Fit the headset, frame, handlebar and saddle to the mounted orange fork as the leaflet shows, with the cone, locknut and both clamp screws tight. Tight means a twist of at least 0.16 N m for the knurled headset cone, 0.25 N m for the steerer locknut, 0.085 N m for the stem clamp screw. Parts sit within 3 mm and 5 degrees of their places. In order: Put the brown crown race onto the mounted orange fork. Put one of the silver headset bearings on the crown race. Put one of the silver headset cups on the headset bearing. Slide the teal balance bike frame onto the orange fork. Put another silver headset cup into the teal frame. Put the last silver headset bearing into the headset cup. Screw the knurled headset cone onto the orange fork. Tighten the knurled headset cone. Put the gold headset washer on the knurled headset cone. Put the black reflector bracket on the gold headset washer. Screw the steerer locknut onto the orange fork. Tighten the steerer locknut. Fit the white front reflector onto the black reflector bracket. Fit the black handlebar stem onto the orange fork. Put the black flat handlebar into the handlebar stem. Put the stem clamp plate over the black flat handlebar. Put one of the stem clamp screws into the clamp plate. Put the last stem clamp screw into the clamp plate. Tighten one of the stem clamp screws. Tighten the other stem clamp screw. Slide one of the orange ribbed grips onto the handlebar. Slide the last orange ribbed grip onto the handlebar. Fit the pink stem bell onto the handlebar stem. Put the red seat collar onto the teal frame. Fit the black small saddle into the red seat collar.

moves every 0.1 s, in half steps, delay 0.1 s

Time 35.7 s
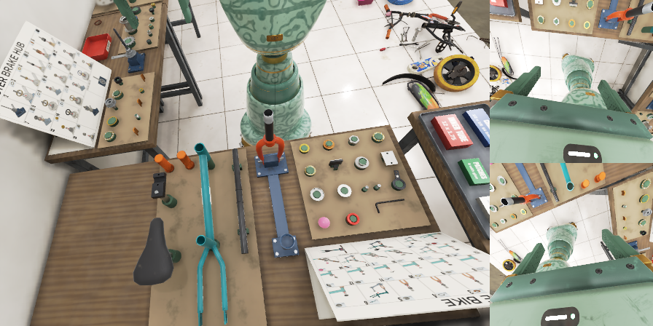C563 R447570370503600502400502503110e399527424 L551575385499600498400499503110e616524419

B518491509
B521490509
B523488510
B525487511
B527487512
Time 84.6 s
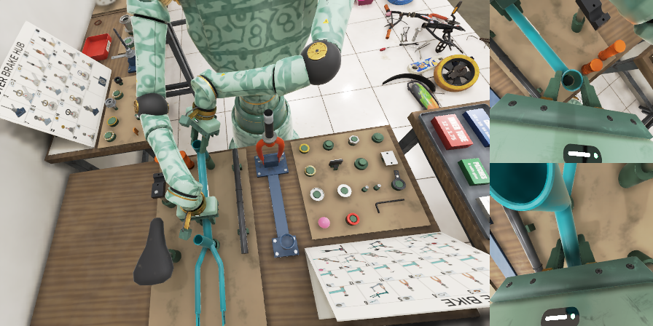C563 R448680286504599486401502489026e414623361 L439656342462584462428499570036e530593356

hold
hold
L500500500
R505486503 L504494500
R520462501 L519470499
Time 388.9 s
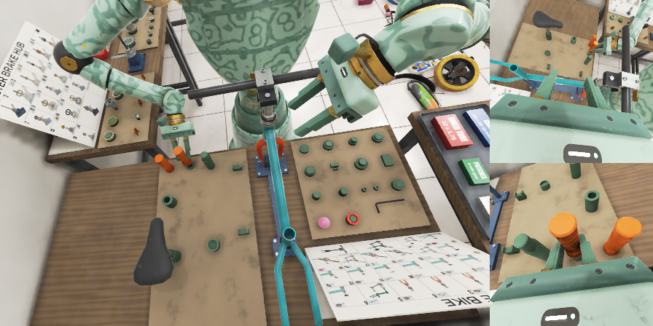C563 R421677344511559420401501487029e363597389 L511588315428569493490500599052e597583366

hold
hold
R517474484504488502500
R533448467507478504500e488458492
R543428457509470505500e484444496
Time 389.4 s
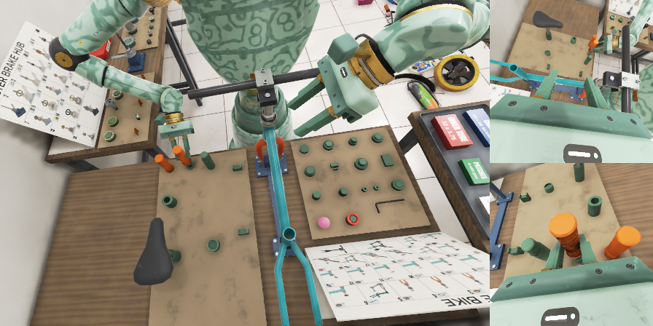C563 R423673342515561422402500482029e362594390 L511588315428569493490500599052e597583366

R548420455509464505500e483442502
R552418457508462502500e487448504
R551422459506464501500
R547428461505468503500
R550434465504470502500
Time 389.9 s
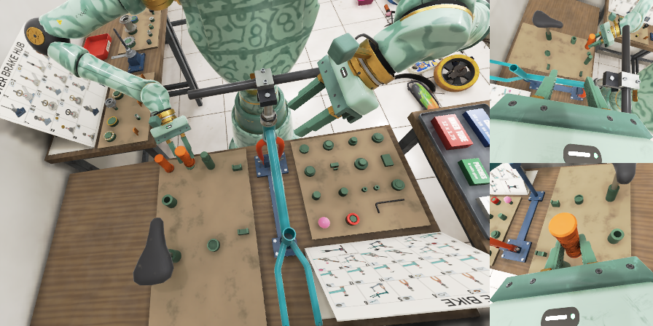C563 R436654331535567434412500453029e358581389 L511588315428569493490500599052e597583366

R558432467504466500500
R569430466504462500500
R577430468503462499500
R585434472501462498500e533462432
R591436477501462498500e541452425
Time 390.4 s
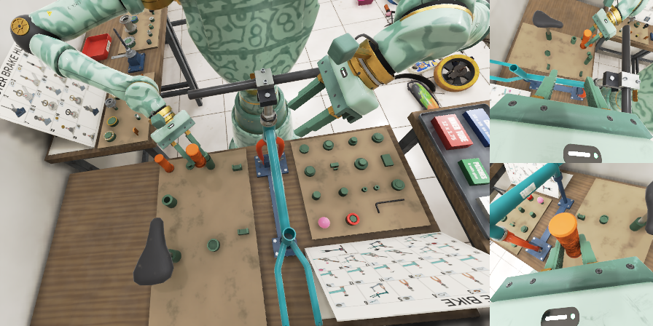C563 R453636322553569451431502427029e361574381 L511588315428569493490500599052e597583366

R592440483499462497500e550448425
R593446485499462497500
R597450487498462495500
R600450489497462494500e573450434
R601450492497462492500e571468442
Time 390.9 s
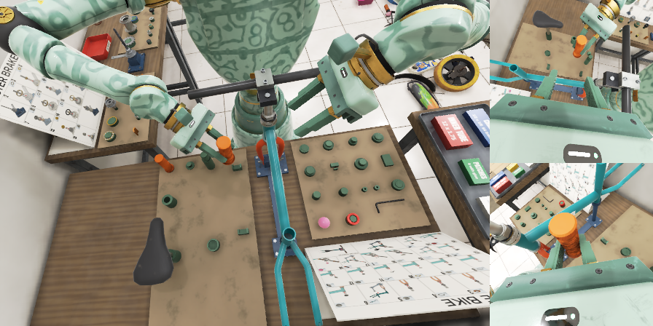C563 R478621318569567472460503408029e375560361 L511588315428569493490500599052e597583366

R601452492497462492500e563500449
R598454494497464489500e558532453
R590458497497466489500e553544460
R571466498497474489500e545538469
R542478502497484492500
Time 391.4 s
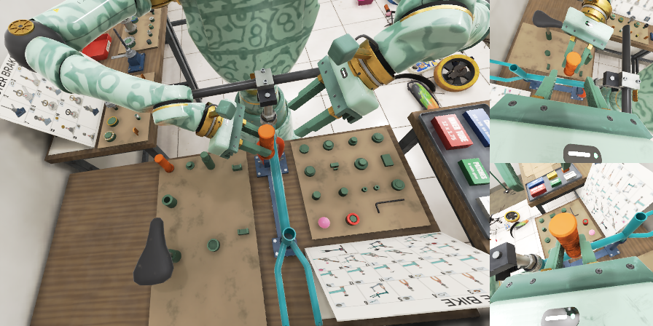C563 R502610315579561494492502400029e392561348 L511588315428569493490500599052e597583366

hold
hold
R497500501
hold
hold
L483514498
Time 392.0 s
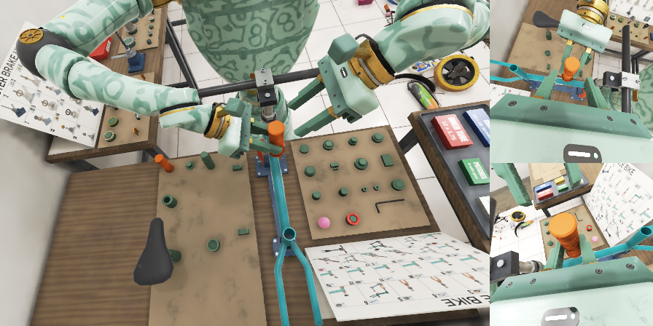C563 R506608316581559497496501400029e395564346 L511588315428569493490500599052e597583366

L466530496
L462538496499500497500
L466534496
L470530498
L473526500
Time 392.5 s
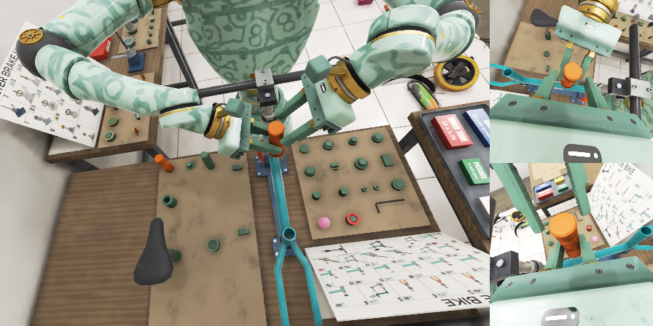C563 R506608316581559497496501400029e395564346 L504595314429570493490500600052e593587363

L482516500
hold
hold
L502498501500500500460
L502500501500500500460
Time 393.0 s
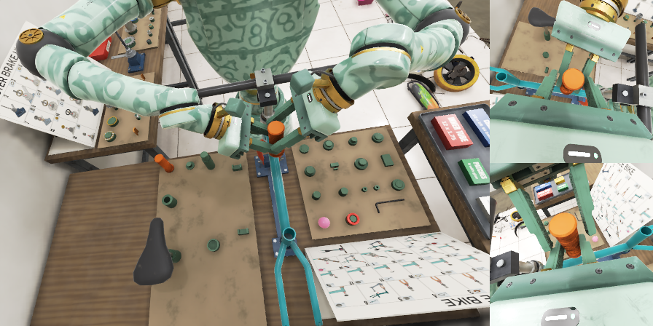C563 R506608316581559497496501400029e395564346 L500599314429570493490500599052e590589363

L499500502500500500460
L499500502500500500490
L499498502500500500490
L500498500500500500490
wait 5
R501498503500500500523
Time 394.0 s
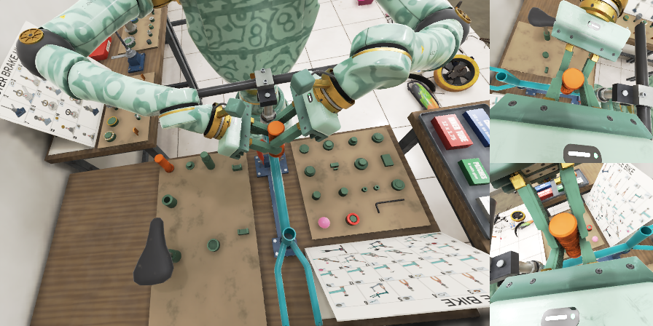C563 R506608315581559497496501400029e395564346 L500598314429570493490500600031e590589363

hold
hold
R500500500
hold
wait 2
R477484501499500502500 L524474506
